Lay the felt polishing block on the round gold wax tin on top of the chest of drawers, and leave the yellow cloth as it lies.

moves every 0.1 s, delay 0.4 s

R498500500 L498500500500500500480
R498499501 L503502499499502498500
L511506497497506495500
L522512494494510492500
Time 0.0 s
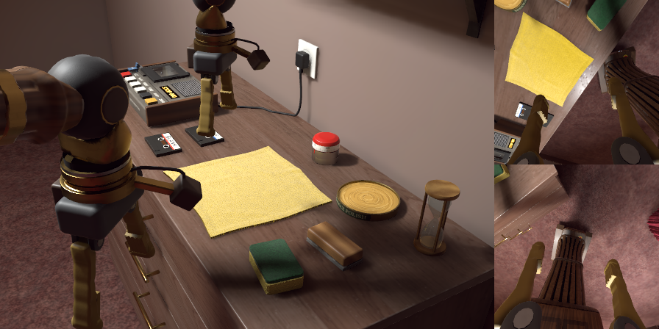C530 R466601352500600500471500404100e419527294 L488599452500600499471499404100e428492447

L531517492493513491500
L537521490492514490500
L540524489492515489500
L541525489492515488500
L541526490491516487500
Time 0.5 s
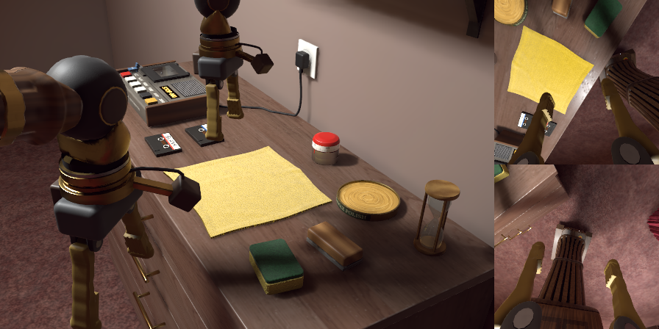C530 R466601352500600500471500404100e419527294 L495602450506600494462497408080e431496452

L540527490491516487500
L539528490491516487500
L538528490491515488500
L535529490491515488500
L531528490491515488500
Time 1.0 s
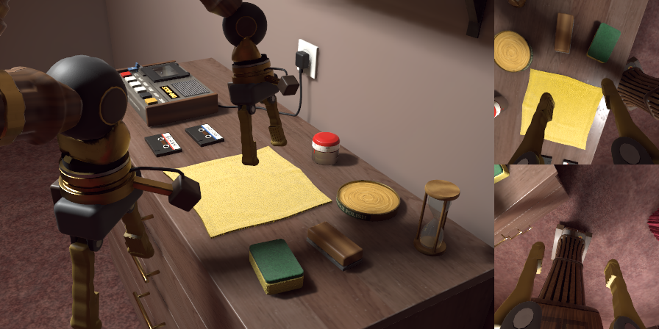C530 R466601352500600500471500404100e419527294 L513614445519596479441494420080e441510464

L525527490492515488500
L519523490492514489500
L512518491493512489500
L507512494494509492500
hold
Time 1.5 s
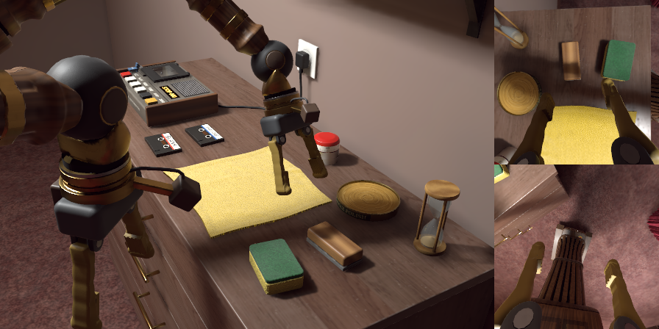C530 R466601352500600500471500404100e419527294 L529626440527588461423496436080e449532474

hold
hold
L497498500500500499500
hold
hold
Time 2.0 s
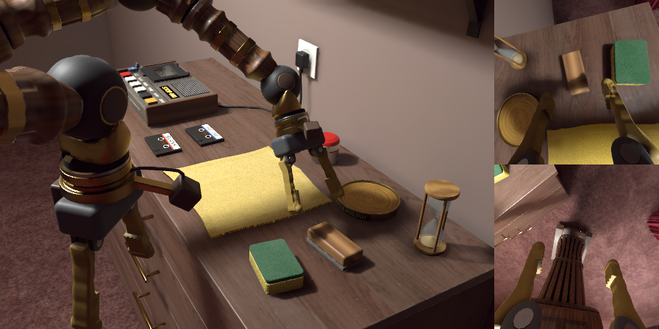C530 R466601352500600500471500404100e419527294 L533632437530582451415499447080e450544477

hold
hold
hold
L496497501
hold
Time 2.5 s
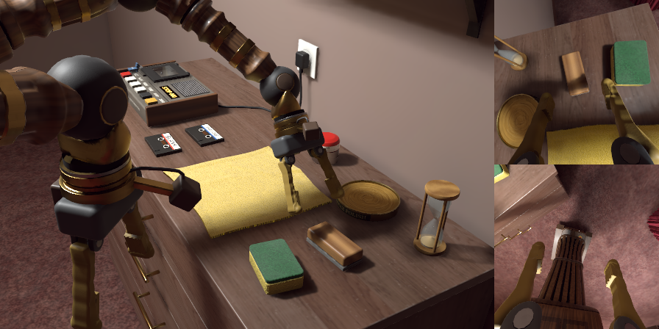C530 R466601352500600500471500404100e419527294 L533632437530582451415500447080e450544478

hold
hold
L498499501
L501505497
L505513492
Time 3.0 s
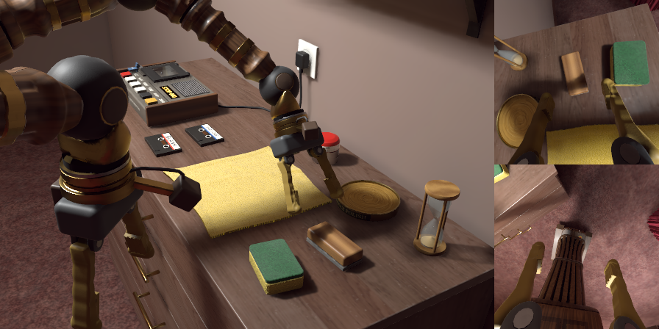C530 R466601352500600500471500404100e419527294 L532632437530582451415500447080e450543478

L508522487
L509526485
L508525485
L506521488
L504515491
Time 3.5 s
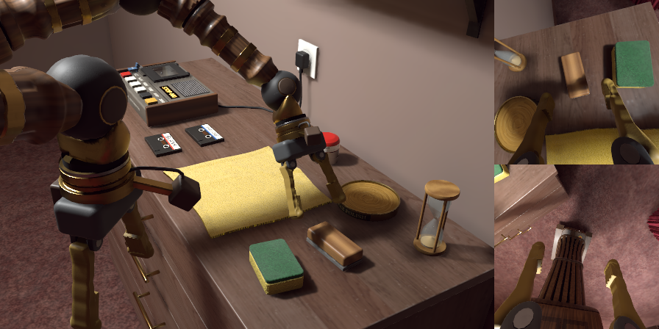C530 R466601352500600500471500404100e419527294 L535636435530582451415500447080e452547475

L502510493
L500505497
L498501499
hold
L497498501501500500460
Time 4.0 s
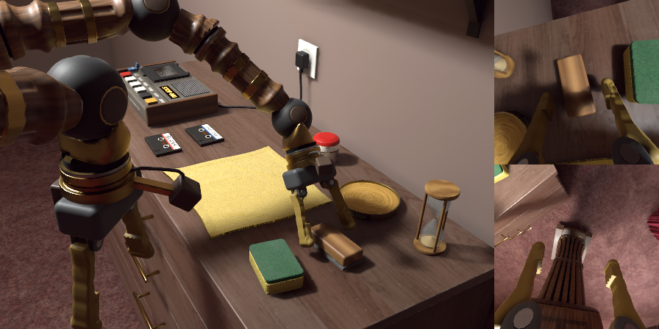C530 R466601352500600500471500404100e419527294 L538645429530582451415499447080e457555468

L497498501501500500460
L497498501500500500460
L497498501500500500460
L497498501500499500460
L497498501500499500490
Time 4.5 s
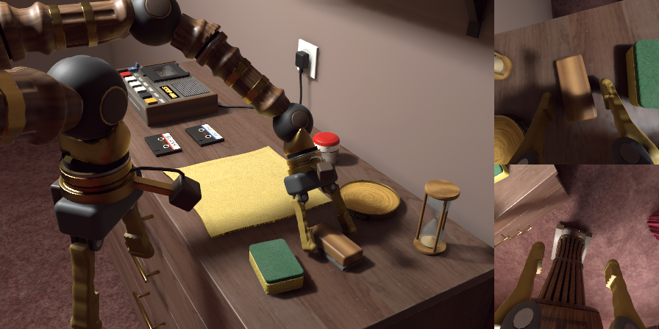C530 R466601352500600500471500404100e419527294 L539646429530582451415500447059e457556468

L497498501500500500490
L497498501500500500490
hold
hold
hold
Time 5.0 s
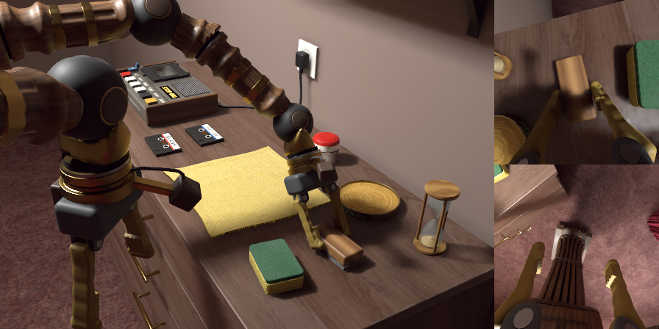C530 R466601352500600500471500404100e419527294 L539646429530582451416499446043e457556468

hold
L497492502
L498485503
L501476507501494499500
L505472512501489499500
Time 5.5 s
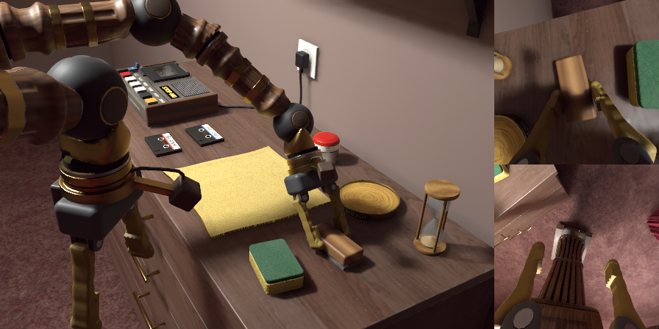C530 R466601352500600500471500404100e419527294 L539646429530582451416499446043e457556468

L510471521501483500500
L514472528500480500500
L518477533500478500500
L519482536500477500500
L520487538501476500500
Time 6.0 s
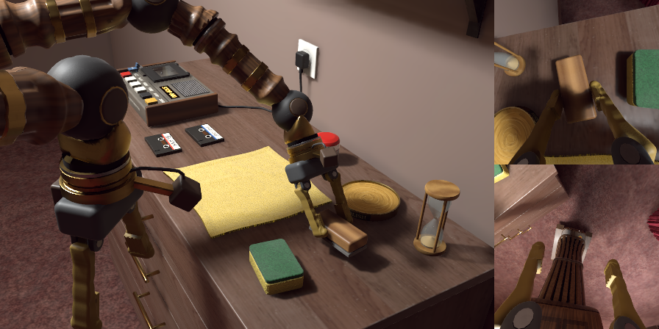C530 R466601352500600500471500404100e419527294 L541638432536582455422500438043e456549469

L520491538501476500500
L519495536501475499500
L517499534501475499500
L515503530501475499500
L512505527500476500500
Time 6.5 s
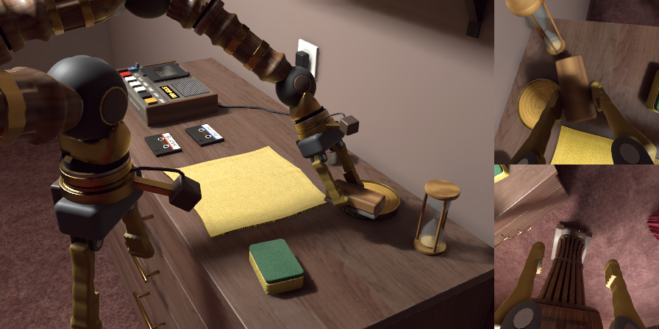C530 R466601352500600500471500404100e419527294 L550631447548582469447499415043e456544468

L509507522500477500500
L505508518501478500500
L502509513501479500500
L499508509501481500500
L498504505500487499500
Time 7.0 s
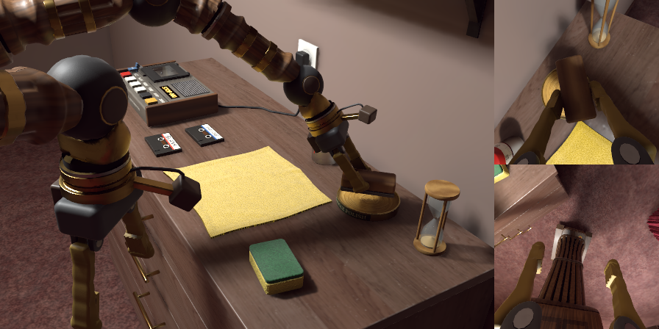C530 R466601352500600500471500404100e419527294 L558633460556582488480499402043e459547461

hold
hold
hold
hold
L495503502
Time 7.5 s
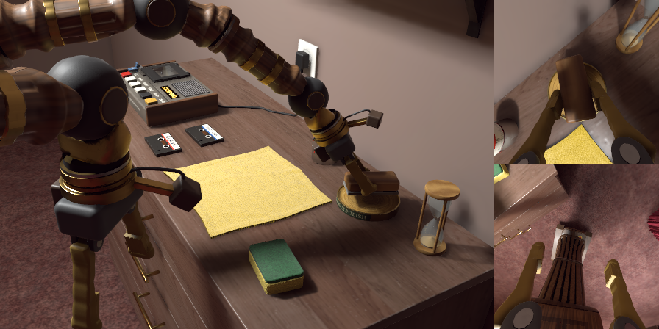C530 R467601352500600500471500404100e419527294 L560637463557582502504500400043e462549453

L494509502
L494513502
L494511502
L494508502
L495505502
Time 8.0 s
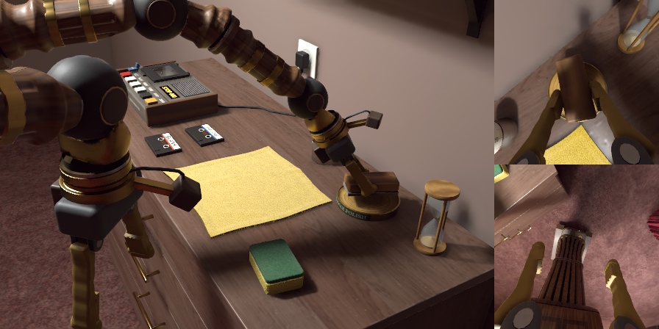C530 R466601352500600500471500404100e419527294 L560638463557582502504500400043e462550453

hold
hold
hold
L495499501501499500530
hold
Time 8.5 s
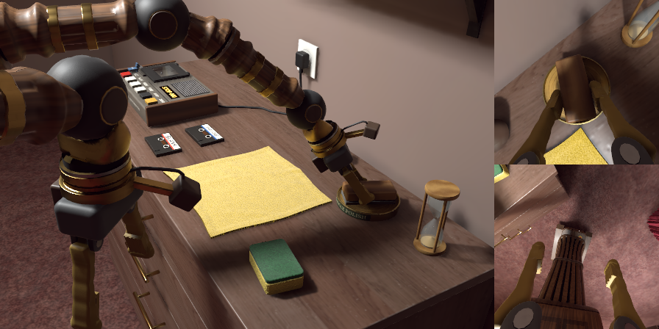C530 R466601352500600500471500404100e419527294 L560643463557582502504500400043e462554454

hold
hold
L494495501
L489488501
L482478501
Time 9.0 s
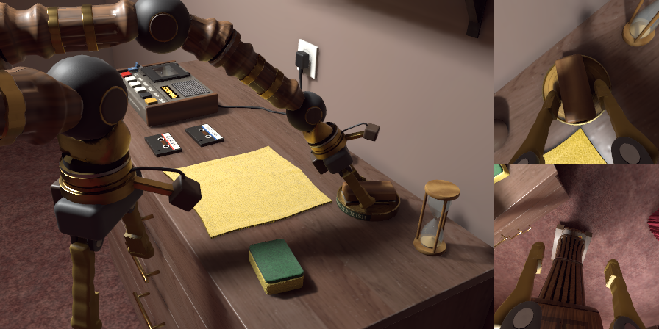C530 R466601352500600500471500404100e419527294 L560643463557582503505500400074e462554453

L471465500
L462456499500500500526
L456453498
L453455498
L456462498
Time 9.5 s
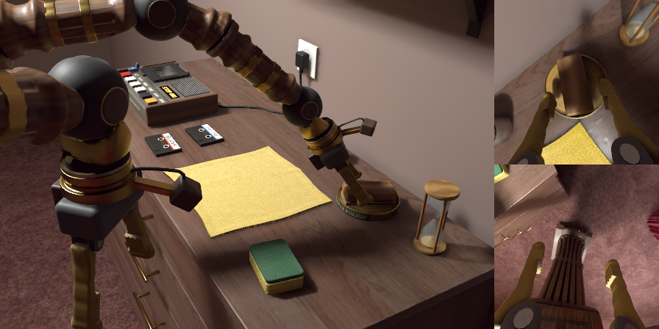C530 R467601352500600500471500404100e419527294 L555638463557582503505500400074e461544454

L462471498
L475482499
hold
hold
L498499502
